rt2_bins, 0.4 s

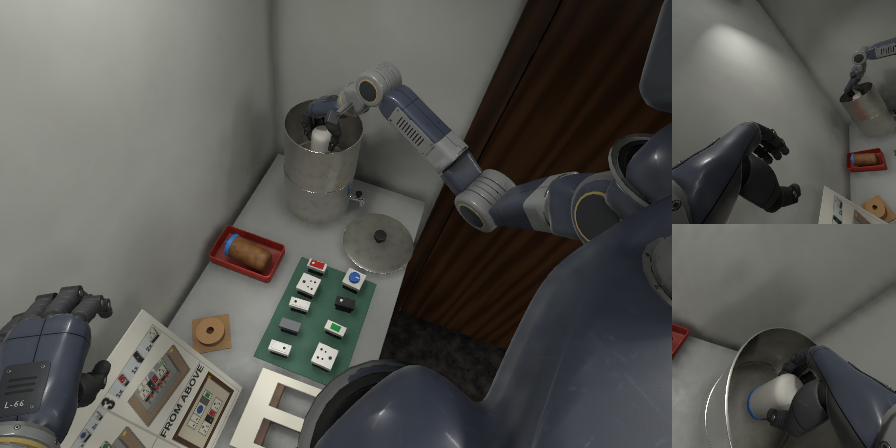R 645 -212 946, 0 0 -100, 98 19 0, 44, tips 15 17 124, 21 75 125, 4 77 126, -13 68 121, -28 71 109. L 355 342 1184, 44 -25 -86, -74 43 -51, 43, tips 15 -18 124, 21 -76 125, 4 -76 125, -13 -77 122, -27 -79 110. Base. Camera 100 284 1638, 40 -43 -81, -64 -76 9

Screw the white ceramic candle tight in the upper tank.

0 129 128 128 128 128 68 179 128 128 128 128 128 128 128 128 128 128 127 128 128 128 128 128 128 128 128 128 128 140 128 128 128 128 128 128 128 128 128 128 128 128 128 128 128 128 128 128
